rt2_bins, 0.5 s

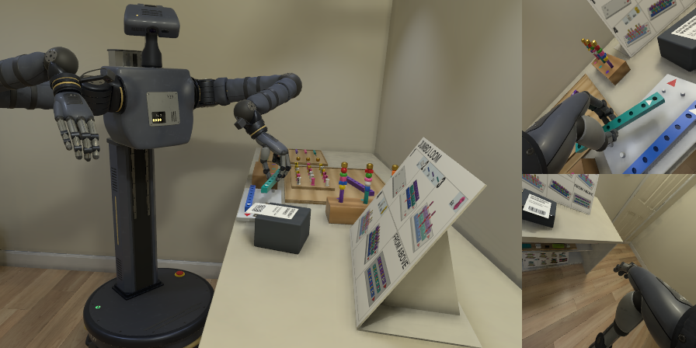R 415 -400 207, 0 0 -100, 98 -18 0, 96, tips 15 -30 113, 21 123 113, 4 124 114, -13 124 110, -29 118 91. L 526 134 83, 3 0 -100, -89 -46 -2, 14, tips 15 -32 124, 24 -60 125, 6 -60 125, -10 -43 56, -22 -42 51. Base. Camera 1311 -761 410, -66 70 -26, 72 69 4

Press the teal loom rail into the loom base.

0 128 128 128 128 128 128 0 128 128 128 128 128 128 128 128 128 128 128 128 128 128 128 135 88 106 128 127 168 255 128 128 128 128 129 128 128 127 129 128 128 128 128 128 128 128 128 128
